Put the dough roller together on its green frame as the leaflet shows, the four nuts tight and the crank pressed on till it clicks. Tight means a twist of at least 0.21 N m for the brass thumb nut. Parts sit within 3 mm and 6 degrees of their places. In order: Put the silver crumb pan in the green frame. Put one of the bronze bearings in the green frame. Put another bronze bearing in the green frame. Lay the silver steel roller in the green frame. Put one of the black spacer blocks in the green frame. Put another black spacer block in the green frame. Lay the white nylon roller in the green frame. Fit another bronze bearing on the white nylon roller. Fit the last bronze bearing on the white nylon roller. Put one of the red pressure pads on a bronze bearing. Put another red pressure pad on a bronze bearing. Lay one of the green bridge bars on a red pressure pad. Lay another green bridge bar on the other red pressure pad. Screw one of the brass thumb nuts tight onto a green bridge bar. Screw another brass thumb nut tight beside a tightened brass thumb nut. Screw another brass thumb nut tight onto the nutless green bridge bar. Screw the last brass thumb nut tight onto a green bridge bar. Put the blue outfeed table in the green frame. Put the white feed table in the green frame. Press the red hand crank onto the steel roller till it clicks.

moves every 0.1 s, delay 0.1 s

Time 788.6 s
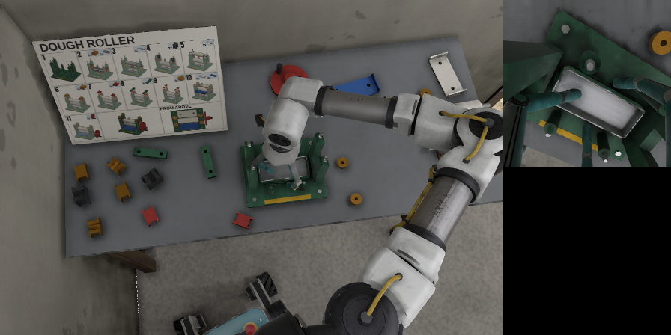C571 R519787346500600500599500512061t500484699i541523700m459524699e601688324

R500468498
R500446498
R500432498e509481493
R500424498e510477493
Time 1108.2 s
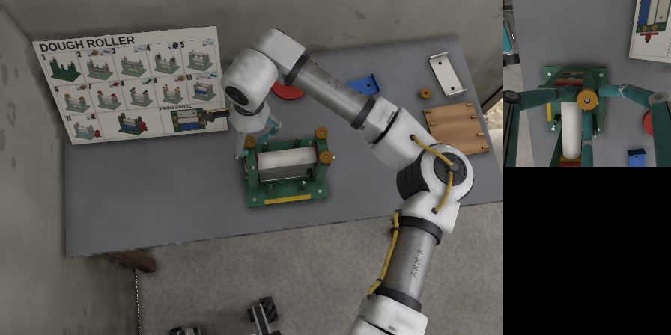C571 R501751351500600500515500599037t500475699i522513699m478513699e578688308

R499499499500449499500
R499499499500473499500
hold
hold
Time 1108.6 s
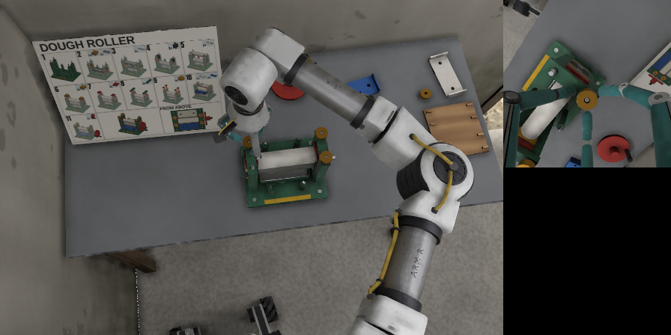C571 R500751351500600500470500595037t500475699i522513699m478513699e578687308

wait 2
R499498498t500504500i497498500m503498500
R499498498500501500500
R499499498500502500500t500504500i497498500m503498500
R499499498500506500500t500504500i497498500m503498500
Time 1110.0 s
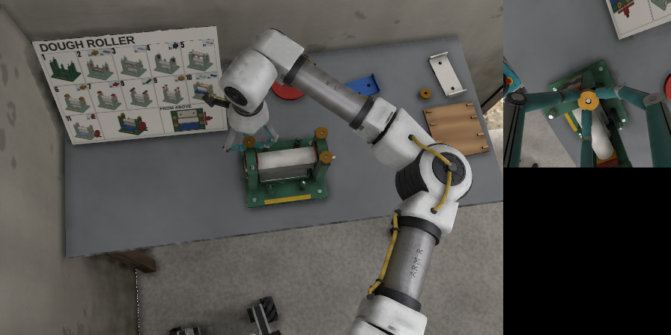C571 R500751350500600500587500549022t500484698i516509699m485508698e578689308

R500498499500576500500m530484486
R500498499500576500500
R500498499501576500500
R500499498501576500500e500501500
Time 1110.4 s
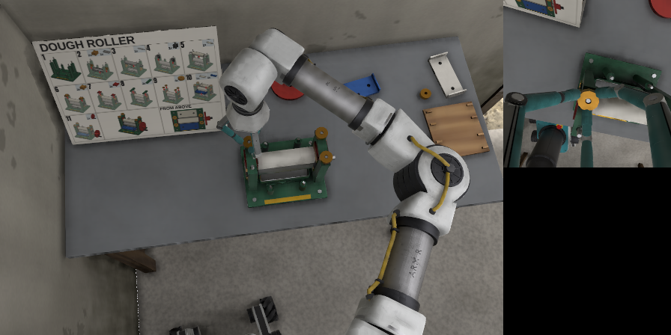C571 R500751351500600500593500462022t500484698i516509699m485508698e577690308

R500499498500576500500
R501499498500574500500
R501499498500561500500
R500499497500546500500i467484485
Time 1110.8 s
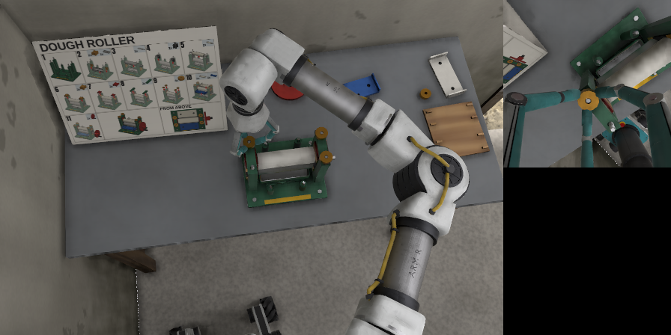C571 R500751351500600501532501405022t500484698i517508699m485508698e577691308

R500498497500535500500
R500498497500530500500
R501498497500529500500i465485484
R501498497500529500500i465487485
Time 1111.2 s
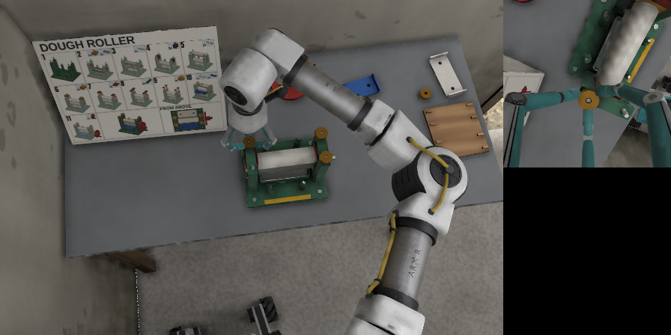C571 R500751351500600501494501400022t500483698i518506699m487510698e577692308

R501498496500530500500i464488485m526480487
R499498496500529500500i465491485m527478486
R499498497499529500500i465494486m526476486
R498498497499529500500t500522492i465497487m524474487
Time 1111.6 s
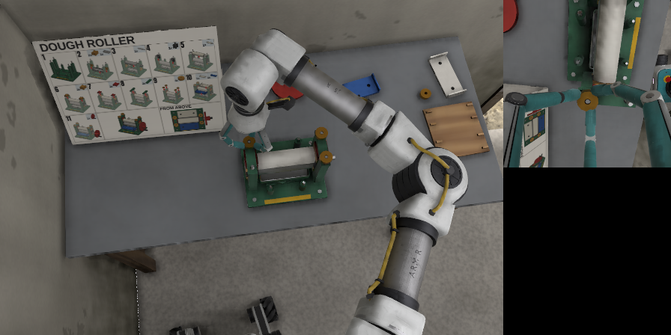C571 R500751351500600501460501408021t500484698i517502698m488514698e577692308

R498498497500529500500i465500487m521472487
R498498496500528500500t501521493i465501488m520471487
R498498496500523500500t501520493i465503488m519470487
R498498497500517500500t501520493i465505488m518468487
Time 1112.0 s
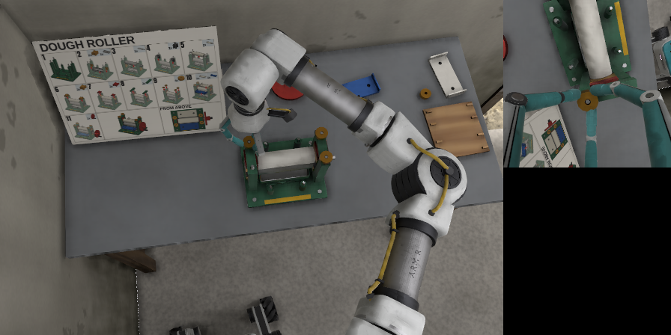C571 R501751351500600500433500426021t500484698i516501698m488514698e577693308

R498498497500512500500t501520493i465506488m517467487
R499498498500500500500t501520493i466507488m516466487
R499498498500496500500t501520493i466507489m516465487
hold
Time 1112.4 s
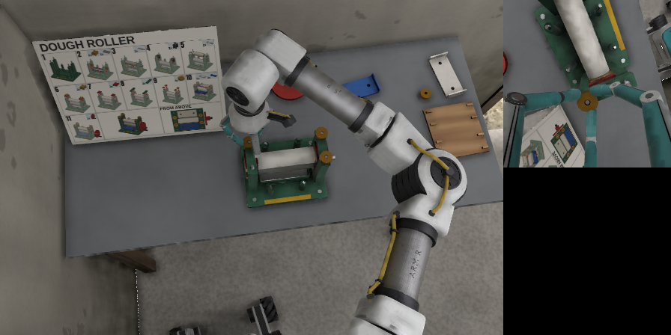C571 R501751350500600500430501429021t500484698i516502698m487514698e577693308

hold
hold
Rt501518494i471501490m520472488
Rt500508498i488499497m509489496
Rt500499500i500501500m499500500
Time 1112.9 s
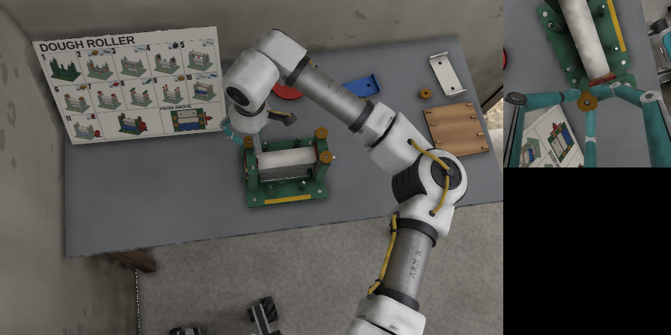C571 R501751350500600501431500428022t500484698i516502698m487514698e577693308

Ri501501500
Rt500499500i501502500m497500500
Rt500499500i501503500m497500500
Rt500497500i502503500m496501500
Rt500491500i507509500m493501500
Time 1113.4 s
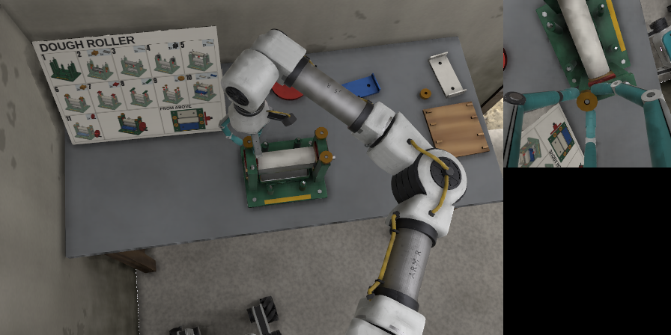C571 R501751350500600500430500428028t500481699i519503698m484515699e577693308

Rt500491501i506510501m493500501
Rt500495501i504508501m495499501
hold
Rm499499500
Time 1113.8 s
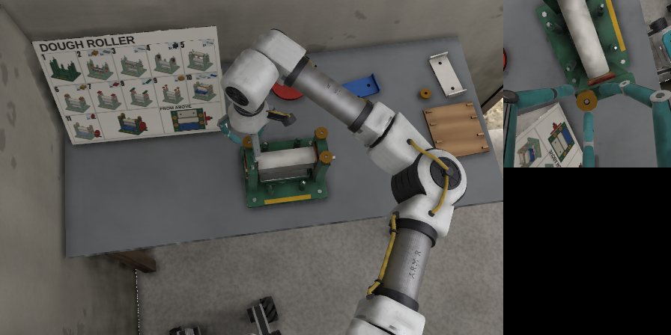C571 R501751350500600500430500429043t500472700i525513699m476515700e577693308

Rm499499500
R500492498t500499500
R500484498
R499475498
R499471499
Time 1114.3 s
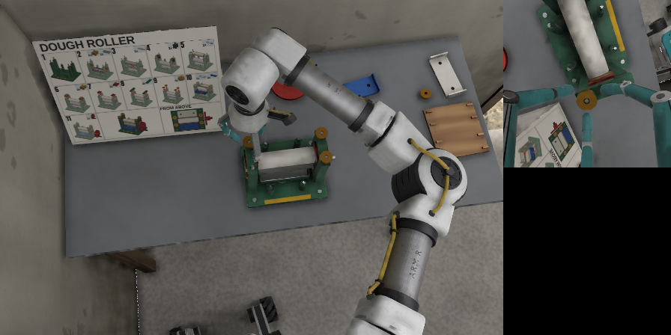C571 R501748350500600500430500429044t500471700i525514699m476514700e577692308

R499475499
hold
R499494498
hold
